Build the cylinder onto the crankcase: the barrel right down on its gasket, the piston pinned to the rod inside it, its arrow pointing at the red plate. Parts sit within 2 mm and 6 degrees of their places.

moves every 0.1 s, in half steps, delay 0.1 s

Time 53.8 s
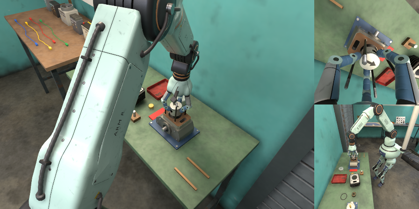C544 R518647394499600501434499575044t500476646i531517646m474516646e489530332

Rt500496500i503502500m496502500
Rt500486500i507505500m492505500
Rt500488501i506504500m494504500
Ri501501500m497502500
Ri497498500
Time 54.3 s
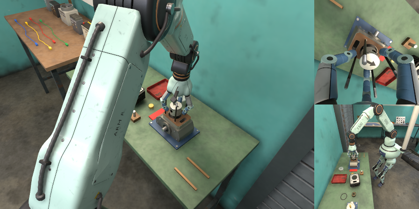C544 R518647394499600501434499575064t500463646i538522646m466520646e489530332

Rt500499500
Rt500499500
hold
hold
R500474500
R500446500
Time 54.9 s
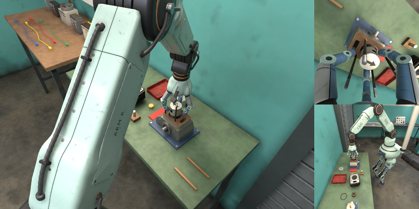C544 R518647394499600501434499575062t500461646i534520646m466520646e489530332

R500426500
R499420502500502500500
R493430504497512497500
R486446504494524491500t500506500i495497500m505497500
R471466508494534491500t500512500i490494500m510494500
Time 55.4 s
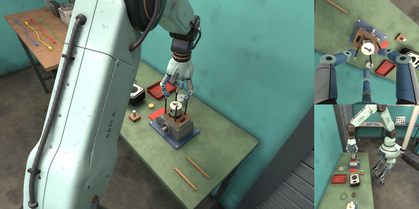C544 R517629394500600500437500577062t500461646i534520646m466520646e485523326

R454486513495538495500t500512500i490494500m510494500
R432506518498542499500t500501500i496498500m504498500
R415524523500548500500t500505499i493496498m506496498
R405540526501548502500t500504500i496498500m504498500
R405552526502544501500t500505499i495497499m505497499
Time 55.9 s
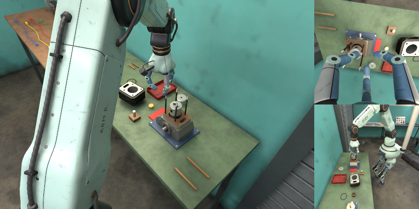C544 R499628399503600496475505597037t500473646i523513646m477513646e478523328

R410560528505544503500t500510496i488493495m512493495
R415566529505544503500t500502499i498499499m502499499
R425574529505544503500t500505499i495497498m505497498
R436578524505544503500t500495503i506503504m494503504
R457576516505542503500i505503503m495503503
